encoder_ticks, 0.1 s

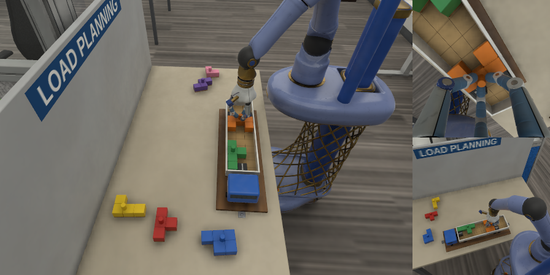R joints -69 27 -36 123 27 37 82, 356 238 98, 0 1 -100, 39 -92 -1, 16, tips 0 -16 146, 15 9 147, -14 7 147. Torso joints 590. Base. Camera 452 1045 803, 4 -69 -72, -100 -6 1
1263,2359,1644,3442,2351,2473,2980,16,0,-16,146,15,9,147,-14,7,147,590,0,0,2048

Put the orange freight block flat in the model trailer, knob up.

1263,2359,1644,3442,2351,2473,2979,19,0,-18,146,16,9,147,-16,9,147,590,0,0,2048
